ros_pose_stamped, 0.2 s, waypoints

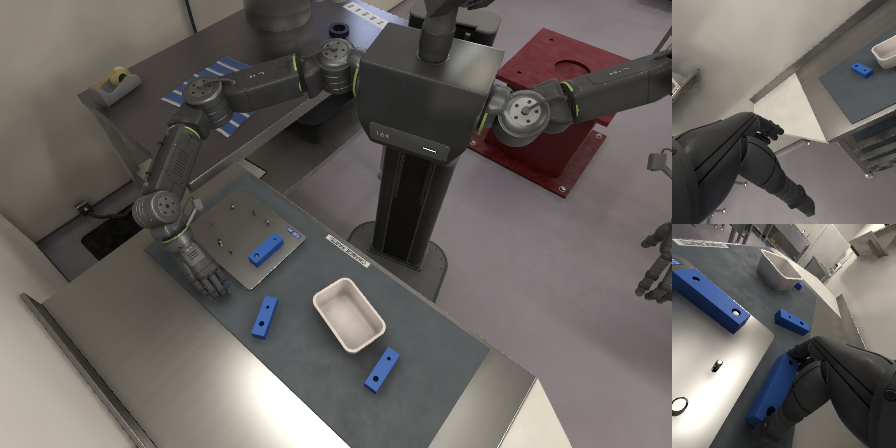R 567 -281 33, 0 0 -100, 32 95 0, 81, tips 13 -14 101, 18 89 104, 3 84 106, -10 82 102, -23 81 89. L 325 465 274, 0 0 -100, -100 0 0, 81, tips 13 10 103, 18 -89 104, 3 -90 105, -11 -90 102, -24 -88 86. Base. Camera 825 150 844, -52 -25 -82, -43 90 0
right_pose: {position: {x: 0.5675, y: -0.2809, z: 0.0328}, orientation: {x: 0.160, y: 0.987, z: 0.000, w: 0.001}}
right_gripper: {position: 0.0806}
right_thumb: {thumb_x: 0.0129, thumb_y: -0.0138, thumb_z: 0.1013}
right_index: {index_x: 0.0175, index_y: 0.0890, index_z: 0.1042}
right_middle: {middle_x: 0.0030, middle_y: 0.0836, middle_z: 0.1056}
right_ring: {ring_x: -0.0101, ring_y: 0.0824, ring_z: 0.1019}
right_little: {little_x: -0.0228, little_y: 0.0810, little_z: 0.0893}
left_pose: {position: {x: 0.3247, y: 0.4649, z: 0.2737}, orientation: {x: 0.707, y: -0.707, z: -0.001, w: 0.001}}
left_gripper: {position: 0.0806}
left_thumb: {thumb_x: 0.0126, thumb_y: 0.0104, thumb_z: 0.1033}
left_index: {index_x: 0.0177, index_y: -0.0891, index_z: 0.1042}
left_middle: {middle_x: 0.0033, middle_y: -0.0896, middle_z: 0.1052}
left_ring: {ring_x: -0.0106, ring_y: -0.0901, ring_z: 0.1021}
left_little: {little_x: -0.0237, little_y: -0.0879, little_z: 0.0857}
base: {forward: 0.0000, left: 0.0000, turn_left: 0.000}

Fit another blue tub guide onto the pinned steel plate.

right_pose: {position: {x: 0.5675, y: -0.2811, z: 0.0531}, orientation: {x: 0.160, y: 0.987, z: 0.000, w: 0.001}}
right_gripper: {position: 0.0729}
right_thumb: {thumb_x: 0.0122, thumb_y: 0.0038, thumb_z: 0.1053}
right_index: {index_x: 0.0167, index_y: 0.0738, index_z: 0.1079}
right_middle: {middle_x: 0.0030, middle_y: 0.0803, middle_z: 0.1060}
right_ring: {ring_x: -0.0101, ring_y: 0.0814, ring_z: 0.1019}
right_little: {little_x: -0.0234, little_y: 0.0814, little_z: 0.0896}
left_pose: {position: {x: 0.3242, y: 0.4652, z: 0.2739}, orientation: {x: 0.707, y: -0.707, z: 0.000, w: 0.001}}
